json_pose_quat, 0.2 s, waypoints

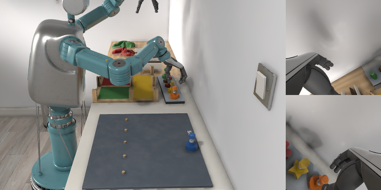R 607 -311 111, -1 -2 -100, 98 -20 -1, 42, tips 15 18 124, 21 75 125, 4 75 125. L 561 81 413, 0 0 -100, -100 0 0, 96, tips 15 12 123, 21 -106 124, 4 -106 125. Base. Camera 103 -1614 652, 23 88 -41, 97 -25 0
{"right": {"position": [0.607, -0.311, 0.111], "rotation": [0.005, 0.774, 0.633, -0.011], "gripper": 0.042, "thumb": [0.015, 0.018, 0.124], "index": [0.021, 0.075, 0.125], "middle": [0.004, 0.075, 0.125]}, "left": {"position": [0.561, 0.081, 0.413], "rotation": [0.000, -0.707, 0.707, 0.000], "gripper": 0.096, "thumb": [0.015, 0.012, 0.123], "index": [0.021, -0.106, 0.124], "middle": [0.004, -0.106, 0.125]}, "base": [0.000, 0.000, 0.000]}

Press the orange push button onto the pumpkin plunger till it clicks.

{"right": {"position": [0.607, -0.311, 0.112], "gripper": 0.044, "thumb": [0.015, 0.015, 0.124], "index": [0.021, 0.078, 0.125], "middle": [0.004, 0.078, 0.125]}, "left": {"position": [0.562, 0.081, 0.413]}}
